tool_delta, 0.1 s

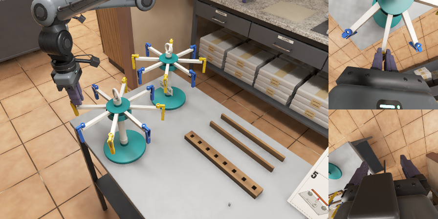R -436 571 1009, -9 100 -4, -39 0 92, 94. L -286 551 643, 5 100 1, -2 1 -100, 12. Base. Camera 1594, 0 68 73, 100 0 0

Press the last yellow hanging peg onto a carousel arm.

R500500500 L500500501500500500488 B500500500
